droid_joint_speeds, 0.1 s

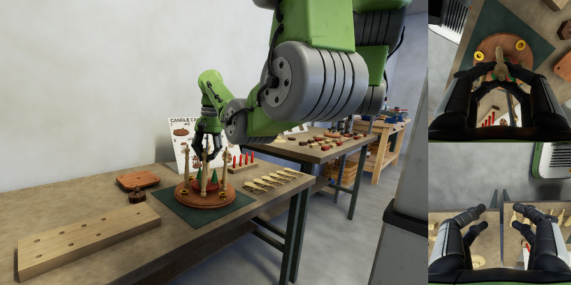R joints 70 0 78 39 112 158 -48, 242 -630 1020, 0 0 -100, 0 100 0, 46, tips 18 -31 147, 18 31 146, -18 31 146, -18 -31 146. L joints -25 -16 70 59 121 145 -4, 455 30 937, 2 1 -100, 87 49 3, 8, tips 18 13 146, 18 -11 145, -18 -6 143, -18 6 143. Torso joints 753. Base. Camera -99 512 1160, 71 -66 -22, -67 -74 5

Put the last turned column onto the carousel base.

[0.00, 0.00, 0.00, 0.00, 0.00, 0.00, 0.00, 0.63, 0.000, 0.000, 0.000, 0.000, 0.000, 0.000, 0.000, 0.000, 0.000, 0.000, 0.000, 0.000, -0.01, 0.01, -0.06, 0.03, 0.04, -0.05, 0.05, 1.00, 0.000, 0.000, 0.000, 0.000, 0.000, 0.000, 0.000, 0.000, 0.000, 0.000, 0.000, 0.000, 0.000, 0.000, 0.000, 0.00]
